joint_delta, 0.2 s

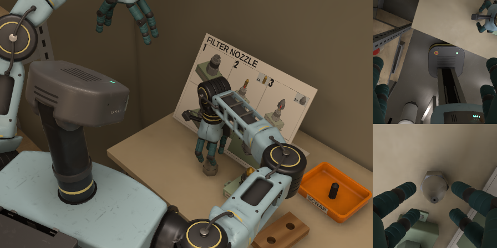R joints 87 19 -87 75 -94 91 -123, 537 -65 70, 0 0 -100, 100 -2 0, 38, tips 18 -28 130, 19 26 130, -19 26 130, -19 -26 130. L joints 148 9 -129 45 -33 115 -61, 474 142 449, 0 0 -100, 0 -100 0, 112, tips 19 66 131, 19 -66 131, -19 -66 131, -19 66 131. Torso joints 659. Base. Camera -373 -413 992, 70 33 -64, 43 -90 0

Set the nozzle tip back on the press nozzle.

R467499481497477462493495t500499501i500503501m500503501r500497501 B500500500
